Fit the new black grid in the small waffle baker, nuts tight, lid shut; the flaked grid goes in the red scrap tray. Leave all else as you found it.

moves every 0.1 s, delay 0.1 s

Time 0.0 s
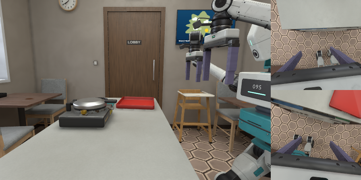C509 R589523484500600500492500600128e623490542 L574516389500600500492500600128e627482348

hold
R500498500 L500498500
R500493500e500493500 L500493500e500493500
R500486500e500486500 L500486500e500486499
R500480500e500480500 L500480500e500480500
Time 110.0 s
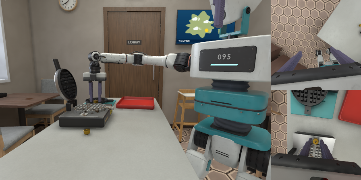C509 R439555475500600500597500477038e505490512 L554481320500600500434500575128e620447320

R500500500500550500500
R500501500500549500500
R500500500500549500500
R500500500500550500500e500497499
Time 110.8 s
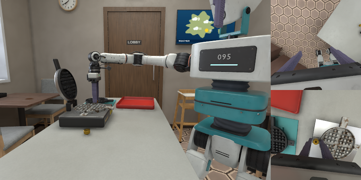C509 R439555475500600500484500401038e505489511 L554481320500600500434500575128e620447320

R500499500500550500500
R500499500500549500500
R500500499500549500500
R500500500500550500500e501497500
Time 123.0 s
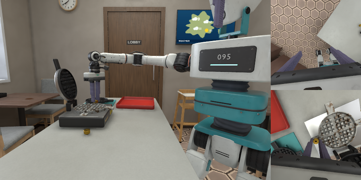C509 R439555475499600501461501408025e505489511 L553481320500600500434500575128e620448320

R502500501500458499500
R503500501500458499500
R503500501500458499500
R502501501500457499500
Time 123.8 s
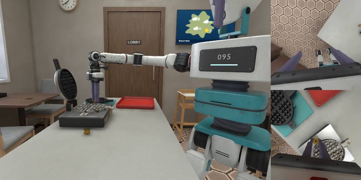C509 R439555475499600500577501437025e505490512 L553481320500600500434500575128e620447320

R502501503501458499500e501498500
R502501503501458499500
R501501503501458500500
R501501503501460500500
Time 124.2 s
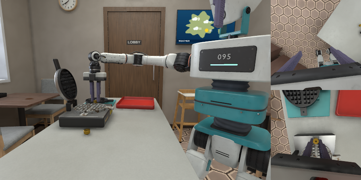C509 R439555475499600499600501496025e505490512 L554481320500600500434500575128e620447319

R500501502501468500500
R500500502501476500500
R500500503501472500500
R500500503501464500500
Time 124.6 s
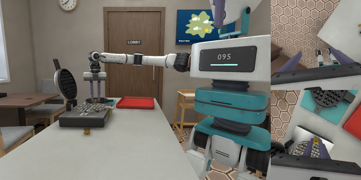C509 R439555475500600499591501541025e505490512 L554481320500600500434500575128e620447319

R500500503501460500500
R500500503501459500500e502496500
R500500502501459500500
R500500502501460501500
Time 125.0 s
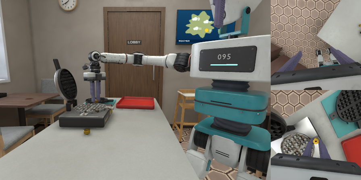C509 R439555475500600499550501586025e505489512 L554481320500600500434500575128e620447319

R499500502500460501500
R499500501500459500500
R499500501500459500500
R499501501500462500500
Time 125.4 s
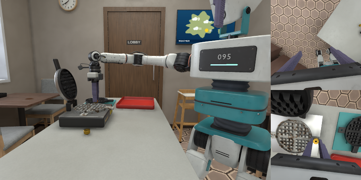C509 R439555475501600499491501600025e505490512 L554481320500600500434500575128e620447320

R499501501500477500500
R499501500500492500500
hold
hold
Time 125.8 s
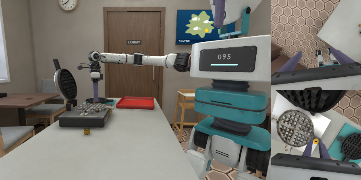C509 R439555475501600499470501595025e505490512 L554481320500600500434500575128e620447320

R499501500500500500514
R499501500500501500513
hold
hold
R501500500500511500500
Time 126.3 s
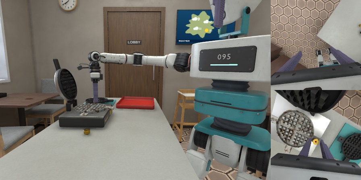C509 R439555475501600499471501596038e505490511 L554481320500600500434500575128e620447320

R501500500500531500500
R500500500500545500500
R500500500500549500500
R500500500500550500500e501497500
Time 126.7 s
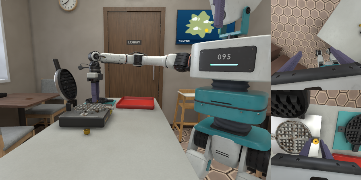C509 R439555475500600499529501596038e505490512 L554481320500600500434500575128e620447320

R500500500500550500500
R500499500500549500500
R500500501500549500500
R500500501500550500500
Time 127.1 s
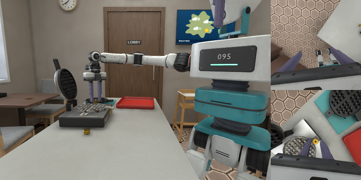C509 R439555475500600499586501550038e505490512 L554481320500600500434500575128e620447319

R500500500500550500500
R500500500500549500500
R500500500500549500500
R500500500500550500500
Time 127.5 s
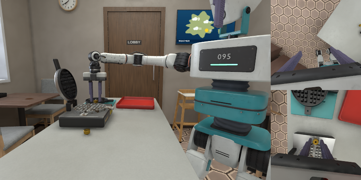C509 R439555475500600500597500477038e505490512 L554481320500600500434500575128e620447319

R501500500500550500500e501498500
R500500500500549500500
R500499499500549500500
R500500500500549500500
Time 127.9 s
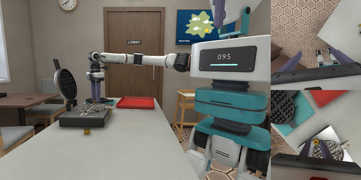C509 R440555475500600500555500417038e505490512 L554481320500600500434500575128e620447319

R500500500500549500500
R500500500500550500500
R500500500500550500500e500497499
R500500500500550500500
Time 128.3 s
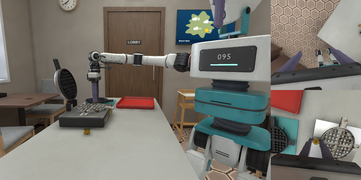C509 R440555475500600500483500401038e505489512 L554481320500600500434500575128e620447319

R500500499500549500500
R500501500501549500500
R500501500501550500500
R500500500500550500500
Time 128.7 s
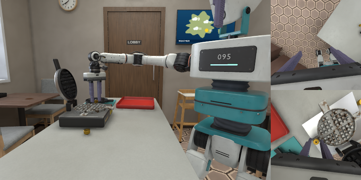C509 R439555475500600501420501440038e505489511 L554481320500600500434500575128e620447320

R500500500500549500500
R500500501500549500500
R500499500500549500500e501497500
R500499500500550500500
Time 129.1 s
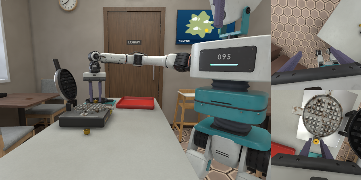C509 R439555475501600500401501510038e505489512 L554481320500600500434500575128e620447320

R500499500500550500500
R500501501500538500500
R500501500500518500500
hold
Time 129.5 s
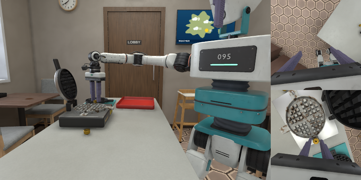C509 R439555475500600500420500560038e505489512 L554481320500600500434500575128e620447319

hold
hold
R500500500500500500462
hold
hold
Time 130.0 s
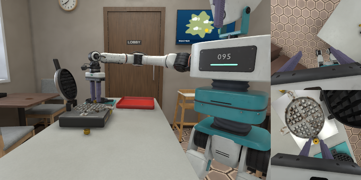C509 R439555475500600500420500560026e505489512 L554481320500600500434500575128e620447319

hold
hold
hold
R500500500500491500500
R500500500500474500500
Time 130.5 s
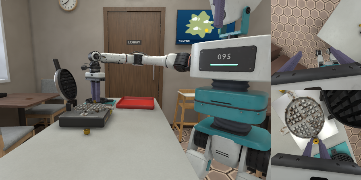C509 R439555475500600500417500556025e505489512 L554481320500600500434500575128e620447319

R500500500500463500500
R500500500500459500500
R500500501500459500500
R500500501500459500500
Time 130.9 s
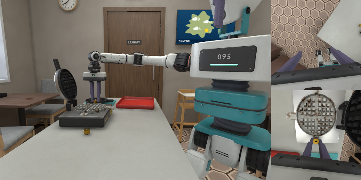C509 R439555475500600500400500500025e505490512 L554481320500600500434500575128e620447319

R500500501500459500500e500497499
R501500500500460500500
R501500500500465500500
R501500500500473500500
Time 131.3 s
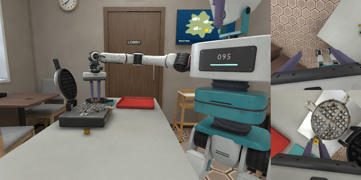C509 R439555475500600500417500444025e505489512 L553481320500600500434500575128e620447319

R502500500500474500500
R502500501500466500500
R502500500500460499500
R502500500500458499500
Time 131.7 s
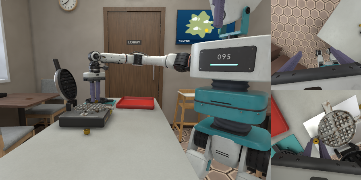C509 R439555475500600500453500411025e505489511 L553481320500600500434500575128e620447319

R502500500500458500500
R502500501500458500500
R502500501500458499500e500497499
R502500500501458499500
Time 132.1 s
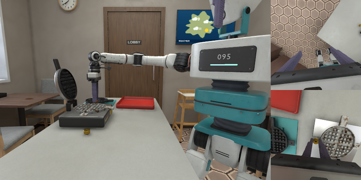C509 R439555475499600500516500401025e505489512 L553481320500600500434500575128e620447319

R502500500501458499500
R502500501501457499500
R502500501500457499500
R502500501500458500500
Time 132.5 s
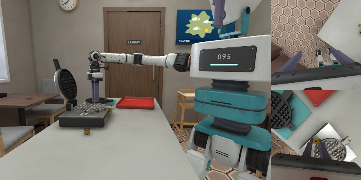C509 R439555475499600500572501431025e505489512 L553481320500600500434500575128e620447319

R502500502500458500500
R502500502501458499500
R502500502501458499500
R501500502501458499500
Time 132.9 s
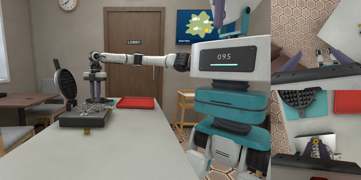C509 R439555475499600499599501488025e505490512 L553481320500600500434500575128e620447319

R501500502501463500500e500497499
R501499502501473500500
R501499502500475500500
R501500502500468499500
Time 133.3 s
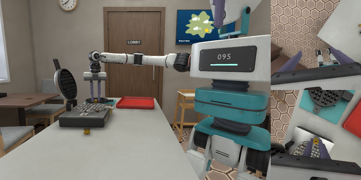C509 R439554475499600499594501535025e505490512 L554481320500600500434500575128e620447319

R501501502501462500500
R501501501501460500500
R500501501501459500500
R500500501501459500500
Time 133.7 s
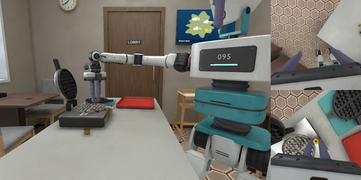C509 R439555475500600499557501582025e505490512 L554481320500600500434500575128e620447319

R500500501500459500500
R500500501500459500500
R500500501500459500500
R500500500501460500500e500496498
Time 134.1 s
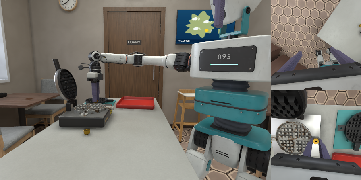C509 R439555475500600499498501600025e505490512 L554481320500600500434500575128e620447319

R500499500501469500500
R500499500500485500500
R500500500
hold
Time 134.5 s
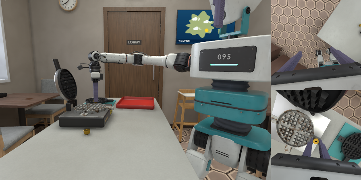C509 R439555475501600499471501596025e505489512 L554481320500600500434500575128e620447320

hold
R500500500500500500515
R500500500500500500513
hold
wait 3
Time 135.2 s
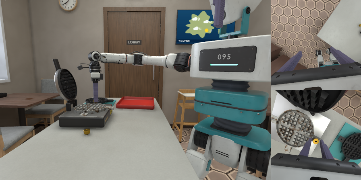C509 R439555475501600500471501596038e505489512 L554481320500600500434500575128e620447320

R500500500500511500500
R500500500500531500500
R500500500500545500500
R500500500500549500500
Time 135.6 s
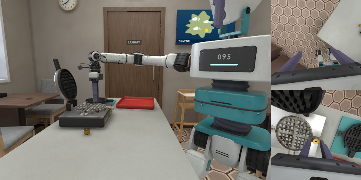C509 R439555475500600499510501599038e505490512 L554481320500600500434500575128e620447320

R500500500500549500500
R500500500500549500500
R500500500500550500500
R500500500500550500500
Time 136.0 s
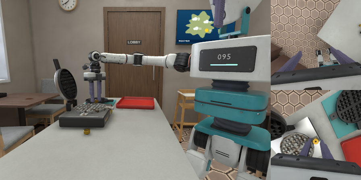C509 R439555475500600500576500565038e505490512 L554481320500600500434500575128e620447320

R500500500500550500500e500497499
R500500500500549500500
R500499500500549500500
R500500500500550500500
